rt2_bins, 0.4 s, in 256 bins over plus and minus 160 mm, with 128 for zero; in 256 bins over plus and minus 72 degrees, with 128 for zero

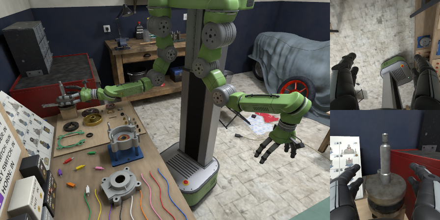R 617 -423 154, 82 -57 4, -57 -82 1, 112, tips 19 -64 147, 18 64 147, -18 64 147, -18 -63 147. L 114 572 47, 0 0 -100, 85 -53 0, 126, tips 18 74 147, 18 -74 147, -18 -74 147, -18 74 147. Base. Camera 864 680 645, -58 -62 -52, -73 69 -1

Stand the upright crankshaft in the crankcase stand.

0 126 128 151 131 130 125 28 128 128 128 128 128 128 128 128 128 128 128 128 128 128 128 128 128 128 0 128 128 128 128 128 128 128 128 128 128 128 128 128 128 128
